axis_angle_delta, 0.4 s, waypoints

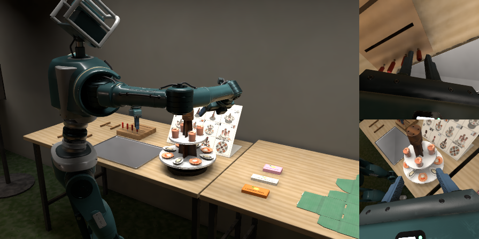R 521 -200 1109, 0 76 -65, 100 0 0, 75. L 415 498 832, 0 1 -100, -13 -99 0, 27. Base. Camera -198 -1381 1543, 41 85 -32, 90 -44 0

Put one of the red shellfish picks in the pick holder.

left position: 0.0 0.1 -0.7; rotation: 0.52 -0.45 -0.72 0.1
base: 0.0 0.0 0.0
